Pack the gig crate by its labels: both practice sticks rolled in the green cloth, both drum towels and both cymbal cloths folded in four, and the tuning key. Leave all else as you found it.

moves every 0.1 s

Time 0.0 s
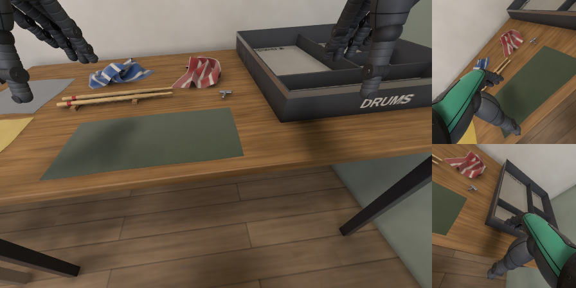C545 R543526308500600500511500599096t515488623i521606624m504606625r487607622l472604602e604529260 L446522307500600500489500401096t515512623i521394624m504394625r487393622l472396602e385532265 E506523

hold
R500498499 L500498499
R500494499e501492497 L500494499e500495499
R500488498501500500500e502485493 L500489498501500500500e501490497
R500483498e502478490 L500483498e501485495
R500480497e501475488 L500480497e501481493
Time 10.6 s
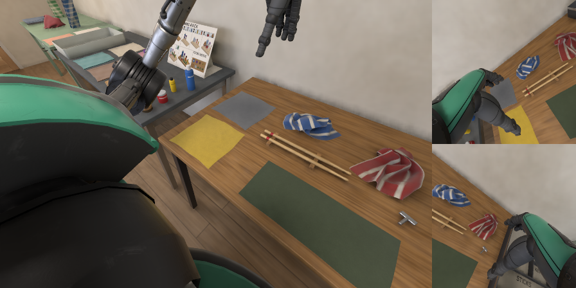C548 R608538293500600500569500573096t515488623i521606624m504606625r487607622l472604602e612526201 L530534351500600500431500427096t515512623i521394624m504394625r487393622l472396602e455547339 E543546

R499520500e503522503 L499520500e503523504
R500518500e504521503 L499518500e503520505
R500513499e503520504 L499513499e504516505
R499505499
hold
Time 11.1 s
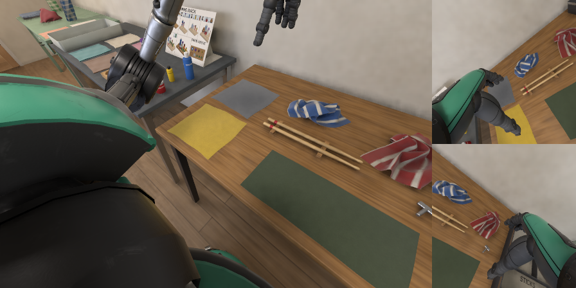C549 R605535291500600500568500573096t515488623i521606624m504606625r487607622l472604602e611525200 L527531348500600500431500427096t515512623i521394624m504394625r487393622l472396602e454545338 E543546

hold
hold
hold
R501501500
E493499
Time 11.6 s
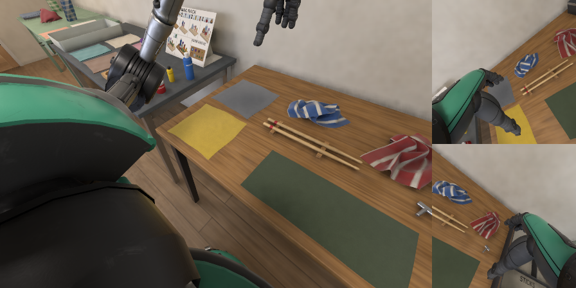C549 R605535291500600500568500573096t515488623i521606624m504606625r487607622l472604602e611525200 L527531348500600500431500427096t515512623i521394624m504394625r487393622l472396602e454545338 E543546

E471498
L499500499 E438496
E404494
E380492
E372491
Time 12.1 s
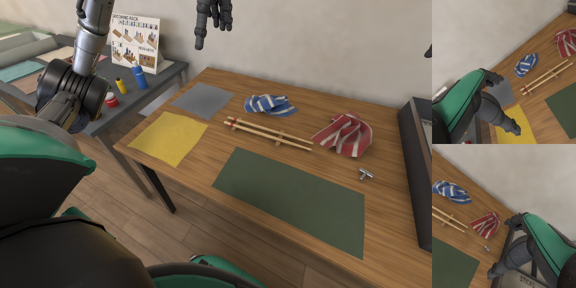C549 R581535320500600500543500590096t515488623i521606624m504606625r487607622l472604602e614525235 L489531351500600500457500410096t515512623i521394624m504394625r487393622l472396602e423546319 E525545

E384492
E413494
hold
hold
hold
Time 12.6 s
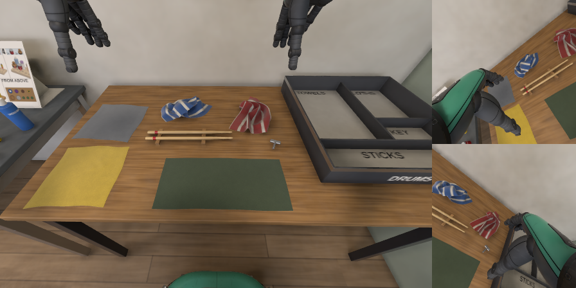C548 R535536346500600500501500600096t515488623i521606624m504606625r487607622l472604602e601525283 L439532335500600500499500400096t515512623i521394624m504394625r487393622l472396602e392546278 E500543

hold
hold
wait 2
L506517511t500495501i500505501m500505500r500505500l500503502e494499494
L512533522t500490501i500510501m500511500r500511500l500508504e490498491
L514543529t500488501i500512501m500512500r500512500l500509504e495504494
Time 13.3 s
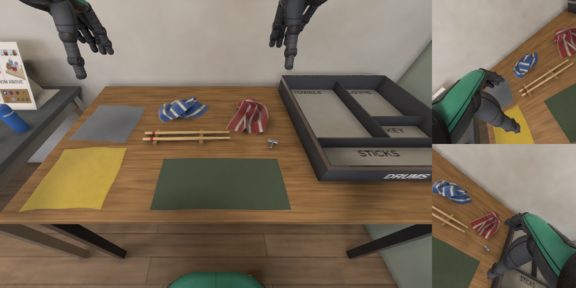C548 R534535346500600500500500600096t515488623i521606624m504606625r487607622l472604602e600525284 L440538338499600500499500400091t515506624i521401625m504400625r488399622l472399604e389545276 E500543

L514541529t500487500i500512500m500512500r500512500l501508504e503511501
L515541528t500488500i500511500m500512500r500512500l501506503e508515504
L515541525500499500500t500488500i500511500m500512500r500512500l500509502e510516505
L515538524t500487500i500511500m500512500r500512500l500510501e511515506
L515537523t500489500i500511500m500512500r500512500l500510500e511514506
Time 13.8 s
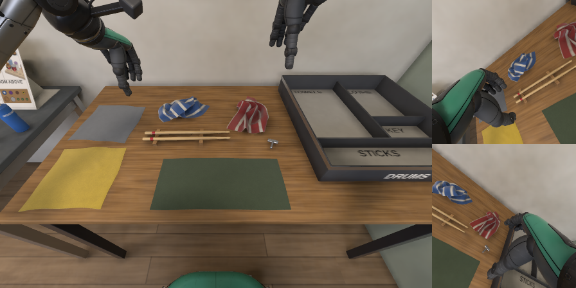C548 R534535346500600500500500600096t515488623i521606624m504606625r487607622l472604602e600525283 L447558352500600499500499400052t515487625i521420626m504419625r488419622l473415610e393552278 E500543

L514537523t500491500i500512500m500512500r500512500l500507499
L513536522t500491500i500508500m500507500r500507500l500509499
L512535521t500493500i500506500m500505500r500505500l500510500e514517505
L511535520501499500500t500497500m500504500r500503500l500505500
L512534519t500498499i500503499m500502499l500504500
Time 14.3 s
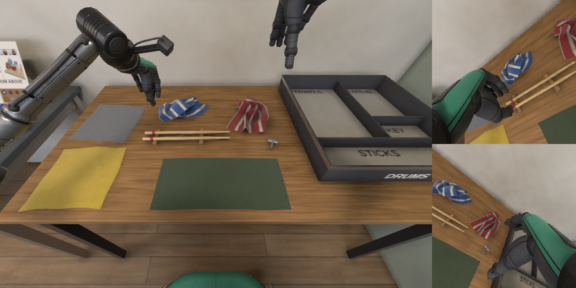C548 R534535346500600500500500600096t515488623i521606624m504606625r487607622l472604602e600525283 L454575363500600499501499400027t515474625i521433626m504432625r488432622l473429609e400559281 E500543

L511533519t501490497i500507498m500503499
L511532517t500498500i500502500m500501500
L510531516t500495499i500503500m500502500
L510530515t501491498i500504499m500503499
L508528516t500503501i500497500m500499500
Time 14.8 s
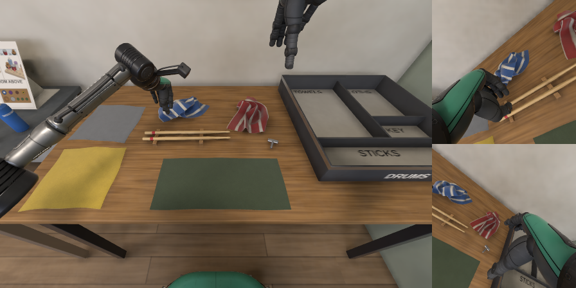C548 R534535346500600500500500600096t515488623i521606624m504606625r487607622l472604602e600525283 L459591371500600500501500400014t516466623i521439624m504436624r488433622l473431609e407564283 E500543

L507528514t499507502i500495501m500498501
L507527513
L507527512
L506526511
L506526509
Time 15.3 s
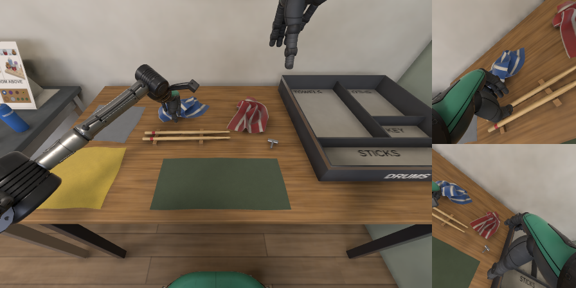C548 R534535346500600500500500600096t515488623i521606624m504606625r487607622l472604602e600525283 L462605378500600500501500400024t515472624i521434625m504434625r488433622l473431609e413568285 E500543

L504524509
L504523508
L504522508
L504521507
L504519505
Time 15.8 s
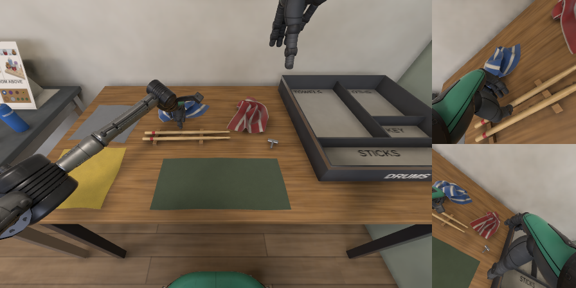C548 R534535346500600500500500600096t515488623i521606624m504606625r487607622l472604602e600525283 L465617382500600500501500400024t515473624i521434625m504434625r488433622l473431609e419571286 E500543

L502512502
L501505501
hold
hold
hold
hold
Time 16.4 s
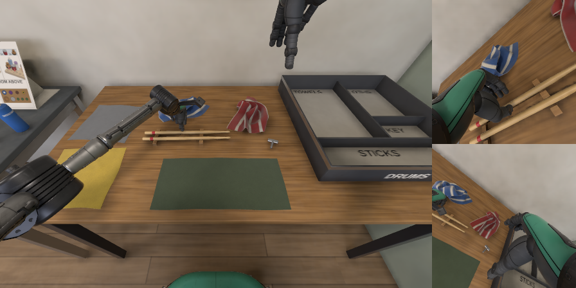C548 R534535346500600500500500600096t515488623i521606624m504606625r487607622l472604602e600525283 L465620383500600500501500400024t515473624i521434625m504434625r488433622l473431609e420572286 E500543

L500505499
L500511499
L500514499e501502500
L500514500e501501500
L499514501
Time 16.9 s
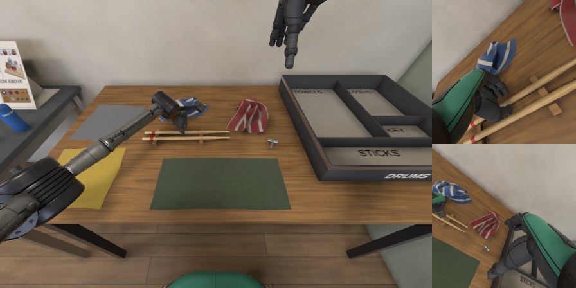C548 R534535346500600500500500600096t515488623i521606624m504606625r487607622l472604602e600525283 L465626383499600500501500400024t515473624i521434625m504434625r488433622l473431609e421572286 E500543

L500514500
L500509499
hold
hold
hold
hold
